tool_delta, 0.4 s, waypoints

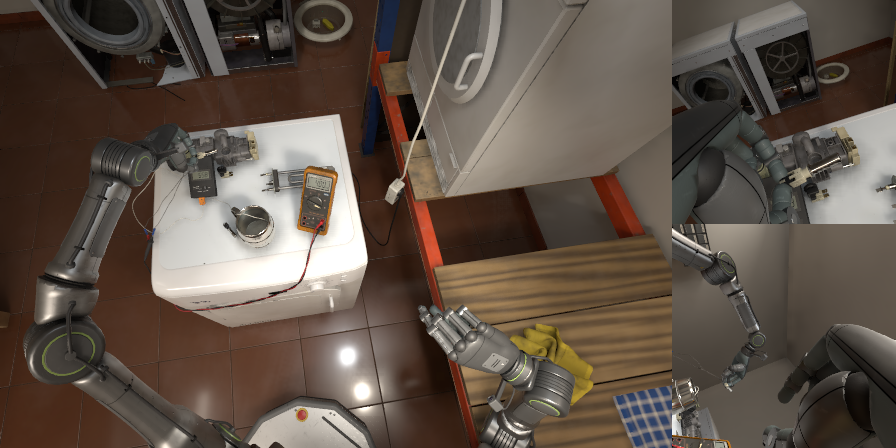R 196 737 111, -54 36 76, -68 -72 -14, 14, tips 18 33 148, 18 79 149, 7 52 88, -12 48 78, -25 47 71. L -340 769 486, 27 96 9, 29 1 -96, 0, tips 20 -45 127, 22 -65 129, 8 -53 75, -12 -51 67, -26 -50 61. Camera 965, 1 93 38, 100 -1 0

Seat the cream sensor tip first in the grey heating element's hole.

R494507497500500500499t500500500i500499500m500500500r500500500l500500499 L500500499500500500501t503483490i504518489m500501501r500500500l500500500
